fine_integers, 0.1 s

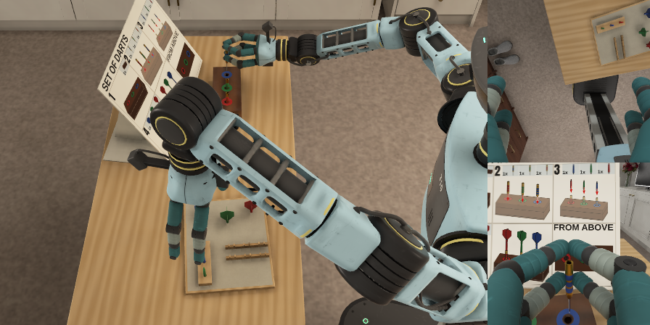R 662 -486 139, 99 15 -7, 15 -99 -1, 0, tips 19 -7 130, 19 6 130, -19 10 132, -19 -10 132. L 503 268 466, 0 0 -100, 0 -100 0, 112, tips 19 66 131, 19 -66 131, -19 -66 131, -19 66 131. Base. Camera 317 728 1194, 15 -61 -78, -97 -23 -1
66154,-48632,13865,-22165,-1534,-20685,0,1858,-666,13025,1857,638,13012,-1857,1021,13154,-1857,-959,13154,50267,26753,46595,-31411,-3,24,11170,1857,6608,13105,1857,-6612,13102,-1857,-6610,13103,-1857,6612,13102,0,0,0

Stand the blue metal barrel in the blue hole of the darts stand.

66179,-48686,13564,-22222,-1676,-20749,0,1858,-471,12943,1857,275,12846,-1857,272,12845,-1857,-317,12934,50236,26765,46596,-31423,-2,36,11170,1857,6608,13105,1857,-6612,13102,-1857,-6610,13103,-1857,6612,13102,12,1,0
